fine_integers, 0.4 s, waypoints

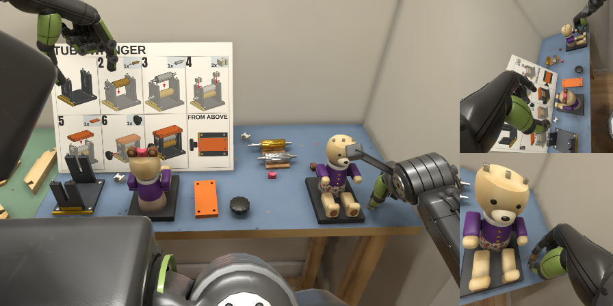R 369 -525 32, 17 10 -98, 83 -55 8, 5, tips 15 32 124, 16 59 125, 7 44 64, -10 41 57, -22 42 51. L 389 1 321, 0 0 -100, -57 82 0, 43, tips 15 -7 124, 15 -86 125, 6 -43 74, -10 -41 65, -21 -39 60. Camera -109 -205 546, 78 -3 -62, -4 -100 0
36904,-52542,3180,-27370,-14851,-3108,453,1481,3208,12409,1568,5876,12539,671,4446,6359,-955,4123,5688,-2173,4156,5120,38869,133,32096,-9401,29952,-67,4266,1504,-717,12433,1497,-8640,12541,620,-4326,7423,-974,-4069,6545,-2145,-3876,5959

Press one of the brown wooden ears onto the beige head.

36891,-52689,8095,-27364,-14871,-3086,0,1607,4633,12027,1769,4492,12038,665,4434,6342,-1009,4206,5624,-2142,4155,5103,38860,142,32101,-9403,29961,-63,4293,1505,-657,12433,1499,-8705,12540,621,-4363,7393,-977,-4074,6550,-2104,-3925,5922
